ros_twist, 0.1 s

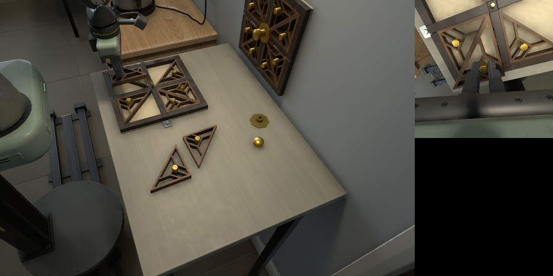R 348 56 898, 5 5 -100, -22 -97 -6, 12. Camera 309 -608 1403, 27 56 -79, 92 -39 4

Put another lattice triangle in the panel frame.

twist: {linear: {x: -0.003, y: -0.004, z: -0.080}, angular: {x: 0.00, y: 0.00, z: 0.00}}
gripper: {position: 0.000}
